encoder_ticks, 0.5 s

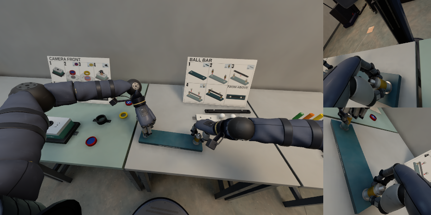R joints 100 53 -119 130 49 -43 54, 436 -122 65, 0 0 -100, 76 66 0, 16, tips 15 31 124, 25 63 125, 4 62 125, -10 43 56, -22 42 51. L joints 89 40 -103 93 126 -78 -97, 439 139 65, 0 -1 -100, 78 62 0, 18, tips 16 -30 124, 22 -63 125, 6 -62 125, -10 -42 56, -22 -42 51. Torso joints 693. Camera 131 10 557, 70 10 -71, 14 -99 0
3182,2655,693,3525,2608,1562,2660,16,15,31,124,25,63,125,4,62,125,-10,43,56,-22,42,51,3056,2508,880,3110,3485,1161,944,18,16,-30,124,22,-63,125,6,-62,125,-10,-42,56,-22,-42,51,693

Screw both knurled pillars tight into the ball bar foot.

3069,2471,819,3546,2540,1009,3350,1,20,67,107,21,44,118,5,46,116,-10,42,56,-22,42,51,3074,2342,855,3047,3377,890,506,3,16,-58,113,21,-47,119,5,-48,118,-11,-43,56,-21,-41,51,694
